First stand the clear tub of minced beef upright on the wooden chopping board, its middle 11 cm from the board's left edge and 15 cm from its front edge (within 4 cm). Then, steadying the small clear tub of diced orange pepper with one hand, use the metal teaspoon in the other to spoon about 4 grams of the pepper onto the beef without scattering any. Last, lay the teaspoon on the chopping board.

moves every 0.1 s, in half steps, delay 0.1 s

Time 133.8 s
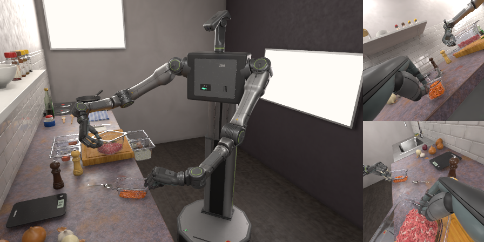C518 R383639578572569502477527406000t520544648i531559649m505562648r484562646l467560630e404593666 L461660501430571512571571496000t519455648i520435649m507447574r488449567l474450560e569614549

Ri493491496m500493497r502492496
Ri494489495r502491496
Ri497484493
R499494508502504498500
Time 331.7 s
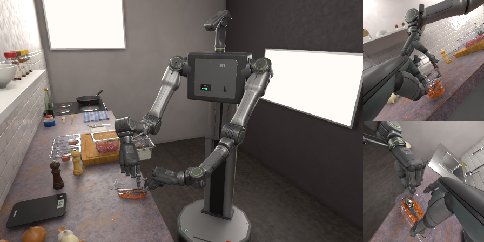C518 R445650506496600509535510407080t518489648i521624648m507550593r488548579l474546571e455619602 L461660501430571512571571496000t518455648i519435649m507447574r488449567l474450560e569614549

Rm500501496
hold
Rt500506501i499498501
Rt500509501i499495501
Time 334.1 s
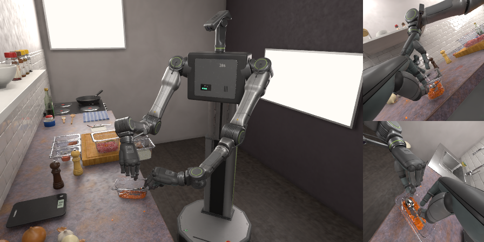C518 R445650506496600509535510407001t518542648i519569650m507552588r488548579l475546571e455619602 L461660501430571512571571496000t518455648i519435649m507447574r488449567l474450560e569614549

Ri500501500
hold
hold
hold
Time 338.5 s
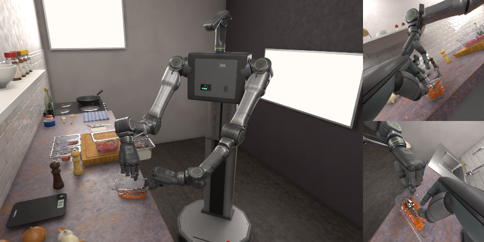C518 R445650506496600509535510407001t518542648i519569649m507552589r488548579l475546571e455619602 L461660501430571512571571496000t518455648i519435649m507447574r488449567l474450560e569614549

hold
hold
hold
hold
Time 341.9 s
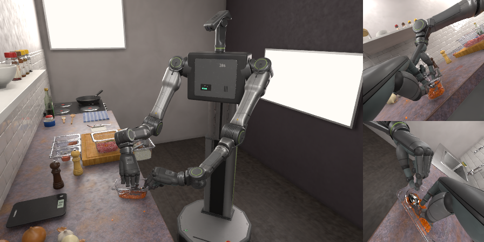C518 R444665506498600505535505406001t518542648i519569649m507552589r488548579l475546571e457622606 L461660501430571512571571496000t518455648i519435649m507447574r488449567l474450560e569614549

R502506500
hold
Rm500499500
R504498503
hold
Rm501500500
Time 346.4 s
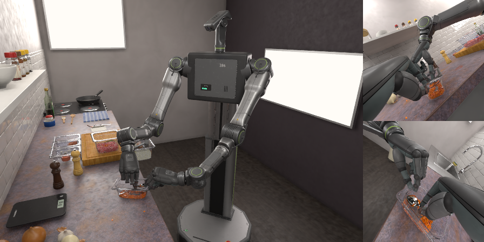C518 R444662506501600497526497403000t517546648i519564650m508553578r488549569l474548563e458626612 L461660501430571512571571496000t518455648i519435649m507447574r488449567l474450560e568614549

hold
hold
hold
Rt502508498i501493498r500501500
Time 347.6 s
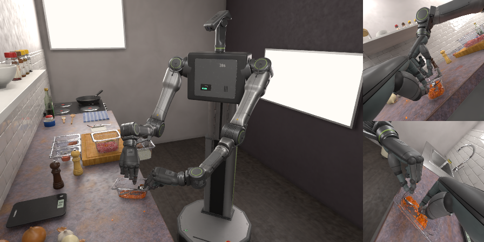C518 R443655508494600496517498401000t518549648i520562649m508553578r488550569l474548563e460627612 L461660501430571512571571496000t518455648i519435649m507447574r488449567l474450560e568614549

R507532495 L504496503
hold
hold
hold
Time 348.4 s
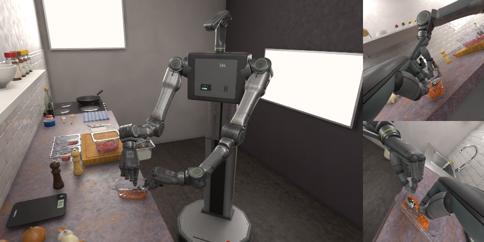C518 R444659507498600497521497402000t518549648i520562649m508553578r488550569l474548563e459626612 L461660501430571512571571496000t518455648i519435649m507447574r488449567l474450560e568614549

hold
hold
hold
hold
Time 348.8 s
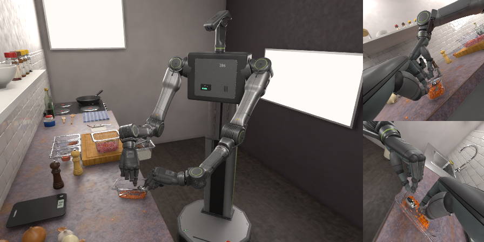C518 R444659507498600497521497402000t518549648i520562649m508553578r488550569l474548563e459626612 L461660501430571512571571496000t518455648i519435649m507447574r488449567l474450560e568614549

hold
hold
hold
hold
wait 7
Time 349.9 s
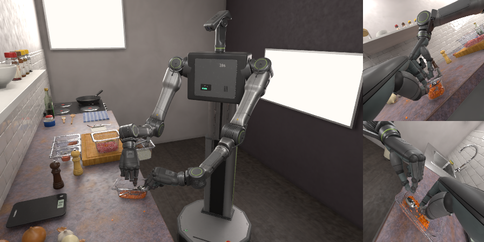C518 R444659507498600497521497402000t518549648i520562649m508553578r488550569l474548563e459626612 L461660501430571512571571496000t518455648i519435649m507447574r488449567l474450560e568614549

hold
hold
hold
hold
hold
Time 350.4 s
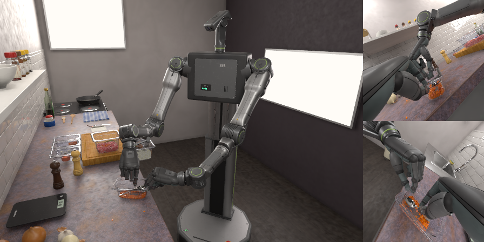C518 R444659507498600497521497402000t518549648i520562649m508553578r488550569l474548563e459626612 L461660501430571512571571496000t518455648i519435649m507447574r488449567l474450560e568614549

hold
hold
hold
hold
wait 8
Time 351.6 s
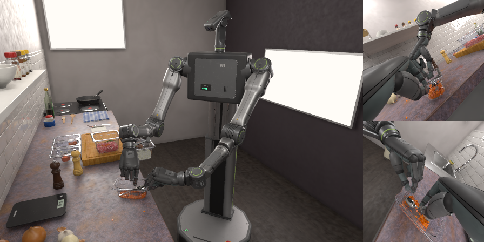C518 R444659507498600497521497402000t518549648i520562649m508553578r488550569l474548563e459626612 L461660501430571512571571496000t518455648i519435649m507447574r488449567l474450560e568614549

hold
hold
hold
hold
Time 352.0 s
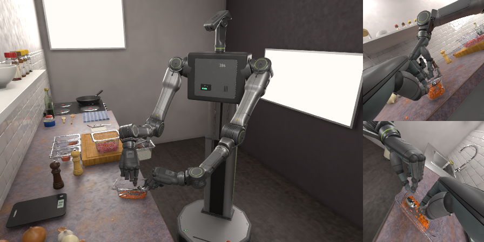C518 R444659507498600497521497402000t518549648i520562649m508553578r488550569l474548563e459626612 L461660501430571512571571496000t518455648i519435649m507447574r488449567l474450560e568614549

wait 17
Lt501491497
hold
hold
hold
hold
hold
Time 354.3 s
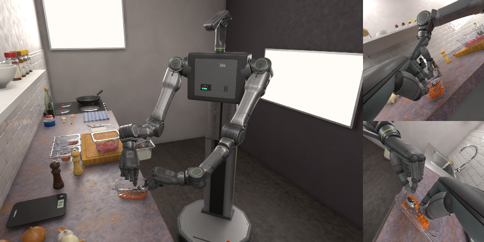C518 R444659507498600497521497402000t518549648i520562649m508553578r488550569l474548563e459626612 L461660501430571512571571496000t518455648i519435649m507447574r488449567l474450560e568614549

hold
hold
hold
hold
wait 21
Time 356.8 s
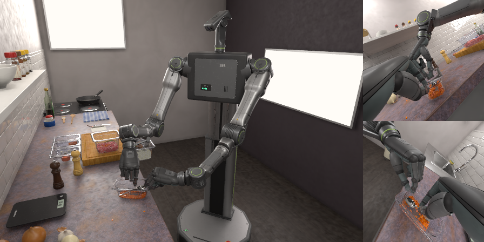C518 R444659507498600497521497402000t518549648i520562649m508553578r488550569l474548563e459626612 L461660501430571512571571496000t518455648i519435649m507447574r488449567l474450560e568614549

hold
hold
hold
hold
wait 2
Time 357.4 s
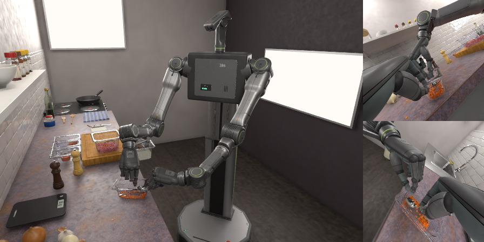C518 R444659507498600497521497402000t518549648i520562649m508553578r488550569l474548563e459626612 L461660501430571512571571496000t518455648i519435649m507447574r488449567l474450560e568614549

hold
hold
hold
hold
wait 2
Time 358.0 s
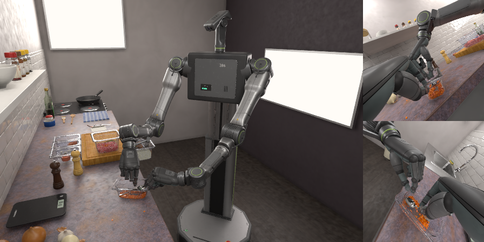C518 R444659507498600497521497402000t518549648i520562649m508553578r488550569l474548563e459626612 L461660501430571512571571496000t518455648i519435649m507447574r488449567l474450560e568614549

hold
hold
hold
hold
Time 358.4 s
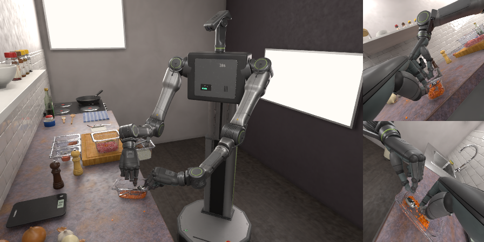C518 R444659507498600497521497402000t518549648i520562649m508553578r488550569l474548563e459626612 L461660501430571512571571496000t518455648i519435649m507447574r488449567l474450560e568614549

hold
hold
hold
hold
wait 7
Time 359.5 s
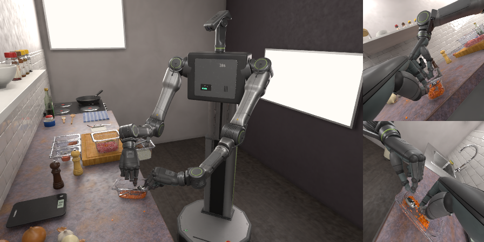C518 R444659507498600497521497402000t518549648i520562649m508553578r488550569l474548563e459626612 L461660501430571512571571496000t518455648i519435649m507447574r488449567l474450560e568614549

hold
hold
hold
hold
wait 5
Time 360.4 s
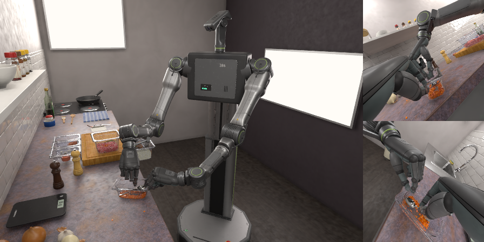C518 R444659507498600497521497402000t518549648i520562649m508553578r488550569l474548563e459626612 L461660501430571512571571496000t518455648i519435649m507447574r488449567l474450560e568614549

hold
hold
hold
hold
Lt500492498
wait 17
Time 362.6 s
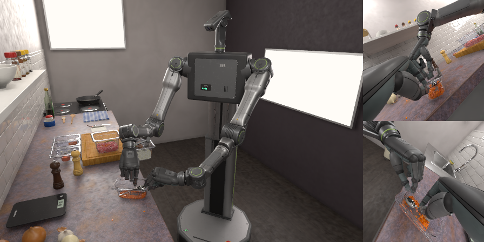C518 R444659507498600497521497402000t518549648i520562649m508553578r488550569l474548563e459626612 L461660501430571512571571496000t518455648i519435649m507447574r488449567l474450560e568614549

hold
R502498500500494502500
R502500498500488502500t500503499i500497499m500499502r500500502l500500502
R502500498500486502500t500497500i500503500m500499506r500499505l501498503
Rt500493500i499508500m500500507r500499504l501498506
R504500499502486502500t500493500m500500507
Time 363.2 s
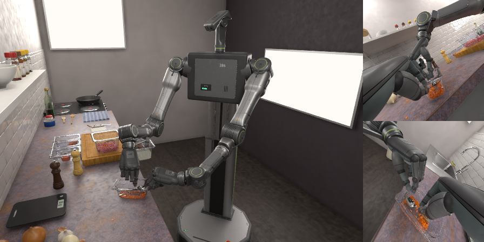C518 R444659506497600496527497404000t518547648i520564649m508552582r488549573l475547565e458626611 L461660501430571512571571496000t518455648i519435649m507447574r488449567l474450560e568614549

R504500499504478503500m500499504r500500502l500500504
R505500497503470505500m500500502r500500502l500500502
R505500495503466505500m500500502r500500502l500500502
R505502497503470505500r500500502
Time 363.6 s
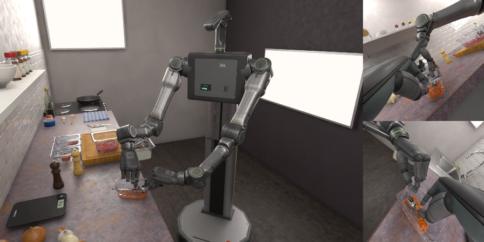C518 R444660506496600497538499408002t518541648i519570649m508552587r488549576l474546570e456623608 L461660501430571512571571496000t518455648i519435649m507447574r488449567l474450560e568614549

R505500497504476503500r500500502
R504500499502484502500r500499502
hold
hold
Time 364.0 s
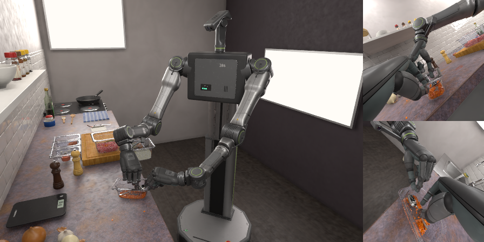C518 R444660505494600498550501414002t518541648i519570649m508552589r488548578l474546571e455621606 L461660501430571512571571496000t518455648i519435649m507447574r488449567l474450560e568614549

hold
hold
hold
hold
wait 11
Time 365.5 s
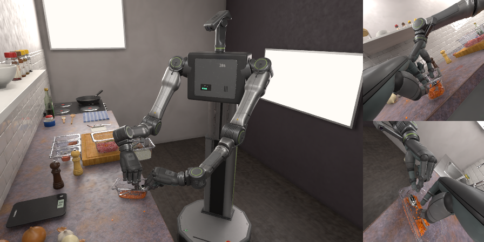C518 R444660505494600498551501414002t518541648i519570649m508552589r488548578l474546571e455621606 L461660501430571512571571496000t518455648i519435649m507447574r488449567l474450560e568614549

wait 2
R504500503
R504504503
R504508503 Lt502491497
R504510503500500498500
R504512503
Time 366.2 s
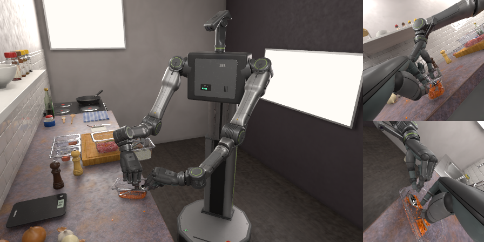C518 R445661505494600498551501414002t518541648i519570649m508552589r488548578l474546571e455621606 L461660501430571512571571496000t518455648i519434649m507447574r488449567l474450560e568614549

R502510502
R502510502
R502510502
R504510503
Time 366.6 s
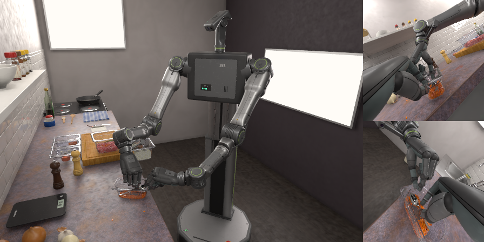C518 R445664506495600498551501414002t518541648i519570649m508552589r488548578l474546571e455621606 L461660501430571512571571496000t518455648i519435649m507447574r488449567l474450560e568614549

R504510501
R504510501
R502510500
R502508502
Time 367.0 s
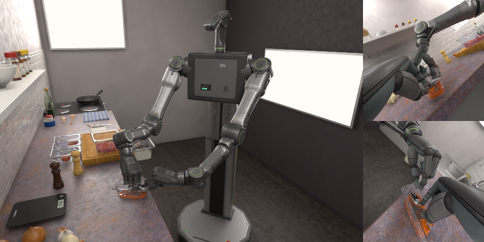C518 R445666505495600498551501414002t518541648i519570649m508552589r488548578l474546571e456622606 L461660501430571512571571496000t518455648i519435649m507447574r488449567l474450560e568614549

hold
R502496502m499500500
R502496502
hold
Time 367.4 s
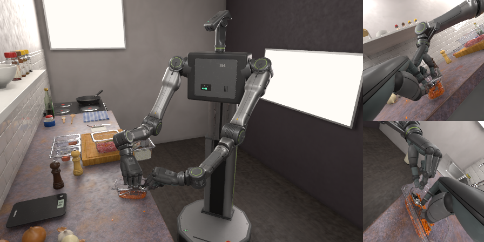C518 R445666505495600498551501414002t518541648i519570649m507552589r488548578l474546571e456622606 L461660501430571512571571496000t518455648i519435649m507447574r488449567l474450560e568614549

hold
hold
hold
hold
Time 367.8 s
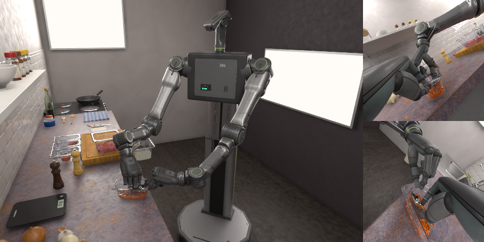C518 R445666505495600498551501414002t518541648i519570649m507552589r488548578l474546571e456622606 L461660501430571512571571496000t518455648i519435649m507447574r488449567l474450560e568614549

hold
hold
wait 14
Lt500492498
hold
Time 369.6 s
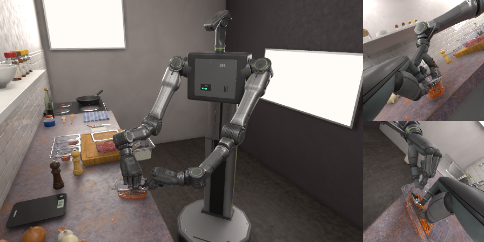C518 R445666505495600498551501414002t518541648i519570649m507552589r488548578l474546571e456622606 L461660501430571512571571496000t518455648i519435649m507447574r488449567l474450560e568614549

hold
hold
hold
hold
hold
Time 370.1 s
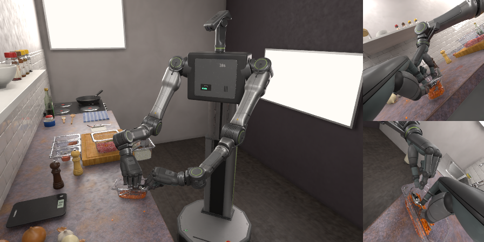C518 R445666505495600498551501414002t518541648i519570649m507552589r488548578l474546571e456622606 L461660501430571512571571496000t518455648i519435649m507447574r488449567l474450560e568614549

hold
hold
hold
hold
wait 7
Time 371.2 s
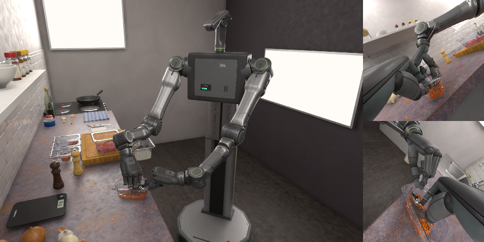C518 R445666505495600498551501414002t518541648i519570649m507552589r488548578l474546571e456622606 L461660501430571512571571496000t518455648i519435649m507447574r488449567l474450560e568614549

hold
hold
hold
hold
hold
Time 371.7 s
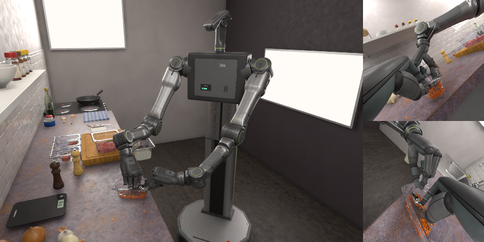C518 R445666505495600498551501414002t518541648i519570649m507552589r488548578l474546571e456622606 L461660501430571512571571496000t518455648i519435649m507447574r488449567l474450560e568614549

hold
hold
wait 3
R502500502496500497500
R501500504491500495500
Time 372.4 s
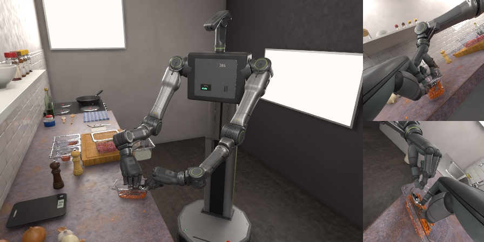C518 R445666505495600498551501414002t518541648i519570649m507552589r488548578l474546571e456622606 L461660501430571512571571496000t518455648i519435649m507447574r488449567l474450560e568614549

R501504506489500494500
R501504504489500494500
hold
R502500500
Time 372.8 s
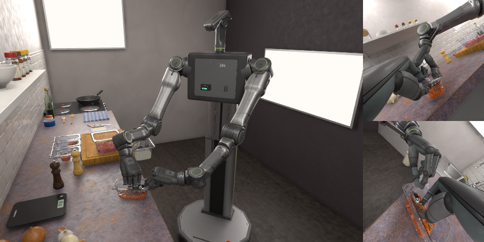C518 R445667506499600493551494414002t518541648i519570649m507552589r488548578l474546571e455623610 L461660501430571512571571496000t518455648i519435649m507447574r488449567l474450560e568614549

hold
hold
Rt500502500i500498500
Rt500505500i500495500
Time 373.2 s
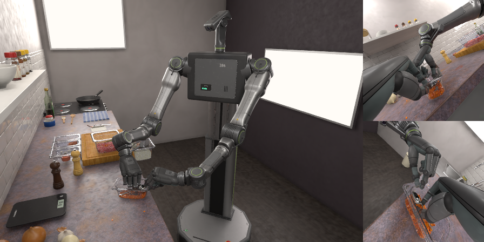C518 R445667506499600492551493414002t518541648i519570649m507552589r488548578l474546571e455623610 L461660501430571512571571496000t518455648i519434649m507447574r488449567l474450560e568614549

Rt500505500
Rt500505500i501494500
Rt500505500i501494500
Rt500502499i500497499
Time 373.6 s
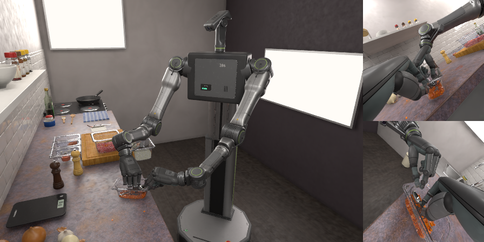C518 R445667506499600492551493414000t518546648i519565650m507552589r488548578l474546571e455623610 L461660501430571512571571496000t518455648i519435649m507447574r488449567l474450560e568614549

Rt500504498i500496498m501500497r500500498l501501498 Lt502491497
Rt500506498i501496498m501500496r500500497l501500497
Ri501496499m500500496r500500496l501500497
Rm500500496l500500497
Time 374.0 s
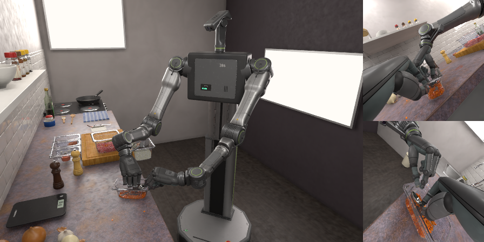C518 R444667506499600492551493414000t518548648i520563649m508552585r488548576l475547569e455623610 L461660501430571512571571496000t518455648i519434649m507447574r488449567l474450560e568614549

Ri501495499r500501498l500501498
Rr500501498
hold
Rl500500499
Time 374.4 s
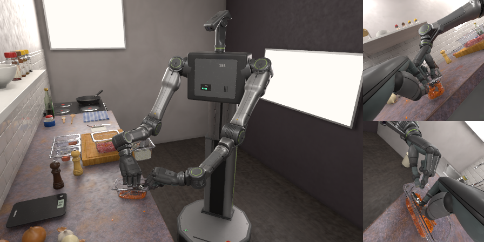C518 R444667506499600492551494414000t518548648i520563650m508552582r488549573l475547566e455623610 L461660501430571512571571496000t518455648i519434649m507447574r488449567l474450560e568614549

hold
hold
R504492503500508500500
R504488501502514502500
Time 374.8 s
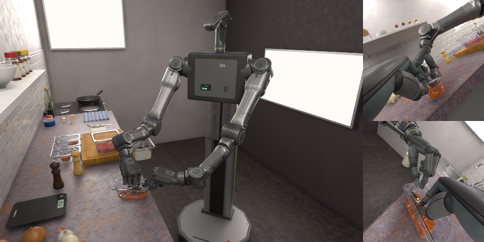C518 R445667506499600492551494414000t518548648i520563650m508552582r488549573l474547566e455623610 L461660501430571512571571496000t518455648i519434649m507447574r488449567l474450560e568614549

R504482501502522502500
R504480501504526503500
R504476501504532503500i500496499
R504472503503534505500
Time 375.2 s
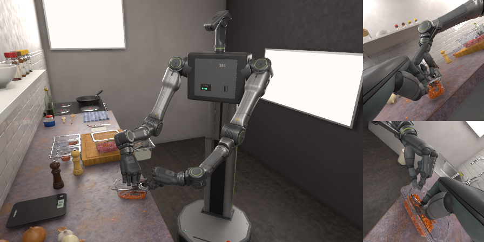C518 R445665506498600494540495408000t518548648i520562649m508552582r488549573l474547566e457625611 L461660501430571512571571496000t518455648i519434649m507447574r488449567l474450560e568614549

R504464503501534506500
R503456505500532510500
R503444505500526512500
R503436507500522516500
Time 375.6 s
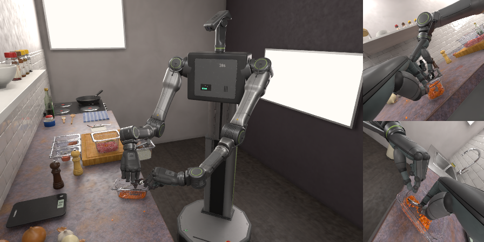C518 R444659506493600495522497403000t518548648i520562650m508552582r488549573l474547566e462627612 L461660501430571512571571496000t518455648i519434649m507447574r488449567l474450560e568614549

R503438507500516516500
R505448505500512514500
R503468505
R502482502
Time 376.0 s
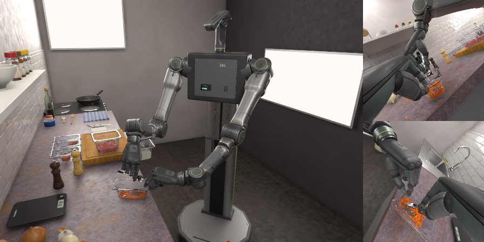C518 R444650507485599496513498401000t518548648i520562650m508552582r488549573l474547566e465628610 L461660501430571512571571496000t518455648i519435649m507447574r488449567l474450560e568614549

L504496503
Lt500492497
hold
hold
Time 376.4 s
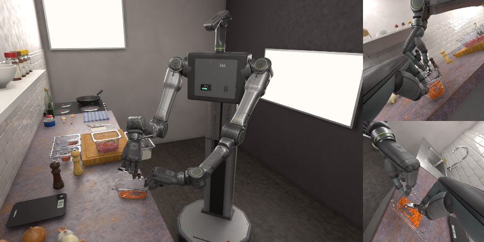C518 R444649507484599496513498401000t518548648i520562650m508552582r488549573l474547566e465628610 L461660501430571512571571496000t518455647i519435649m507447574r488449567l474450560e568614549

R491494507501506494500
R476490514502512488500
R456486524503520480500
R441484531504524476500
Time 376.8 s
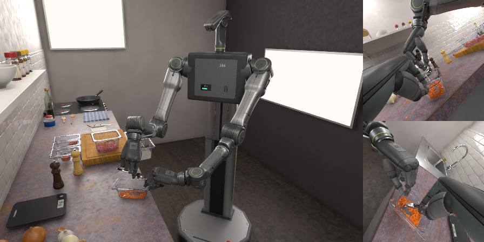C518 R442648508487599497509498400000t518548648i520562650m508552582r488549573l474547566e461627611 L461660501430571512571571496000t518455647i519435649m507447574r488449567l474450560e568614549

R431486540503522478500
R426490547503520482500
R425494555502516490500
R422498561501514496500
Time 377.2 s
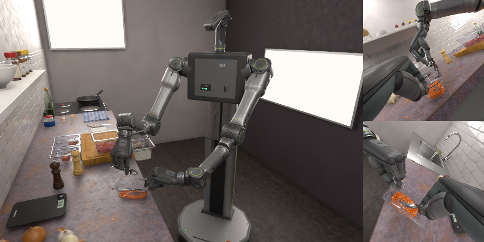C518 R431647514499600500496500400000t518548648i520562650m508552582r488549573l474547566e448624617 L461660501430571512571571496000t518455647i519435649m507447574r488449567l474450560e568614549

R421498563500512500500
R421500563500512500500
R424508561500510500500
R430518558500510500500
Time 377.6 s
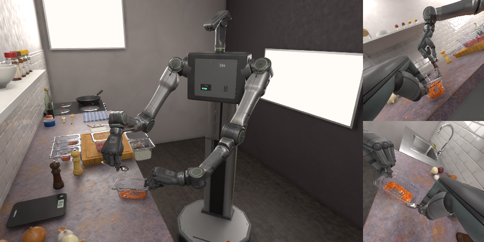C518 R418647524500600500489500401000t518548648i520562650m508552582r488549573l474547566e438622628 L461660501430571512571571496000t518455647i519435649m507447574r488449567l474450560e568614549

R444536548
R460550536500506500500
R476562525
R485566518
